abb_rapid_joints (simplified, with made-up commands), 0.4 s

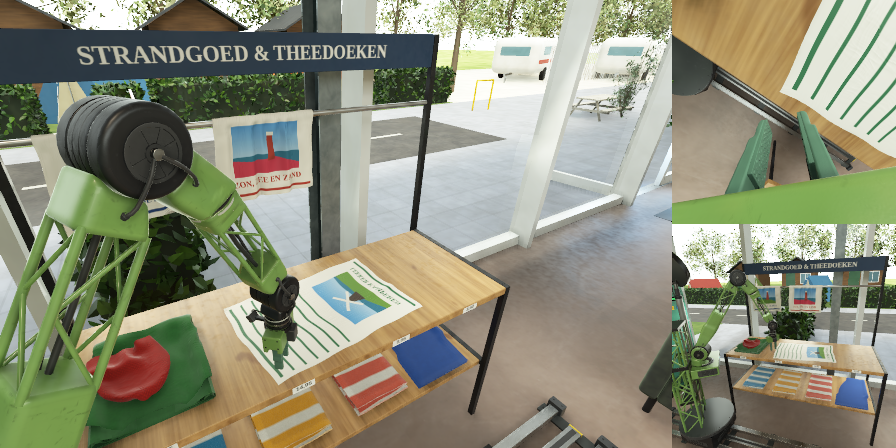R joints 8 29 125 0 26 -114, 671 -91 874, 0 0 -100, 97 26 0, 34. Torso joints 547. Base. Camera 123 -499 1633, 81 37 -46, 41 -91 0
MoveAbsJ [8.5,28.9,125.1,0.1,25.9,-113.6], v10, fine, tool0;
g_MoveTo 33.8;
Set_torso [546.9];
Set_base [0.0,0.0,0.0];

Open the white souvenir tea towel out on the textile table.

MoveAbsJ [7.4,33.0,127.3,1.2,18.8,-116.3], v150, fine, tool0;
g_MoveTo 43.9;
Set_base [0.2,-0.1,0.0];
